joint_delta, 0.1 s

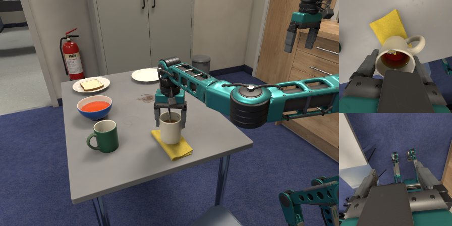R joints 117 0 -89 75 -64 98 -103, 403 74 1036, 0 0 -100, 0 -100 0, 94. L joints 63 76 -58 67 82 -92 -41, 420 593 825, 0 0 -100, -50 -87 0, 80. Torso joints 90. Camera -240 869 1307, 79 -32 -52, -39 -92 -1

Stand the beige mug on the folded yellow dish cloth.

R500501500502500500501500 L497501500502501503501490
